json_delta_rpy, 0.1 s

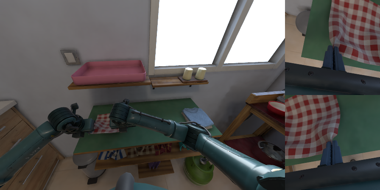R 460 34 105, 42 0 -91, -1 -100 -1, 3. L 461 218 105, 42 -2 -91, 0 -100 2, 2. Base. Head -8 35. Camera 116 -12 548, 81 -11 -57, -14 -99 0

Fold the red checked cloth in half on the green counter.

{"right": {"position": {"x": -7.0, "y": 0.5, "z": 17.9}, "grip": 0.04}, "left": {"position": {"x": -7.0, "y": 0.0, "z": 18.0}, "rotation": {"roll": 0.2, "pitch": -0.2, "yaw": -0.1}, "grip": 0.00}}
